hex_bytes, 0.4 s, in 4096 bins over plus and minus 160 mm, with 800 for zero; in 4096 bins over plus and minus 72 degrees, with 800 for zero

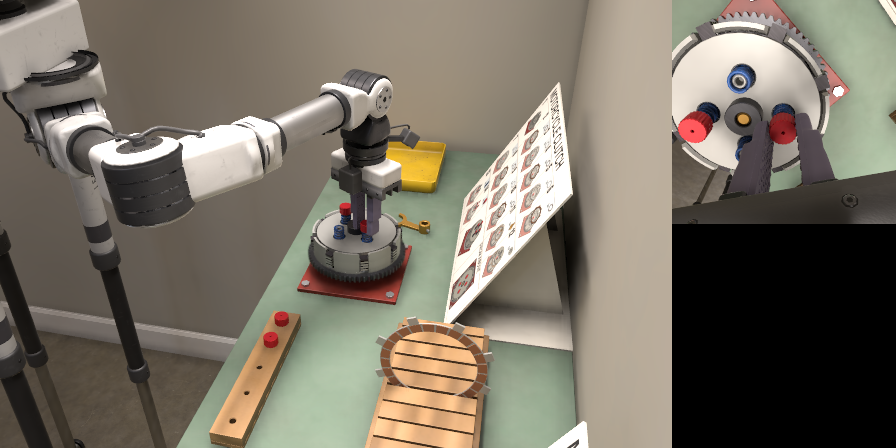R 32 570 916, 0 100 0, 70 0 -71, 20. Base. Camera 685, -2 53 85, 100 3 0

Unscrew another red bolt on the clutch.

7FD7F080B80A7F924CFF3800800800
